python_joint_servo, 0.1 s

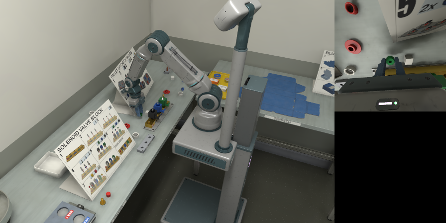R joints -9 42 -13 112 14 38 -15, 493 -19 46, -17 -1 -98, 3 -100 0, 25. Torso joints 611. Base. Camera -262 1230 1148, 33 -73 -60, -91 -42 1
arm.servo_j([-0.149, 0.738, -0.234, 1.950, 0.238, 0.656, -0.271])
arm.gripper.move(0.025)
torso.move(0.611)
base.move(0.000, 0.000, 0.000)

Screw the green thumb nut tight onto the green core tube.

arm.servo_j([-0.147, 0.639, -0.249, 1.975, 0.177, 0.723, -0.319])
arm.gripper.move(0.013)
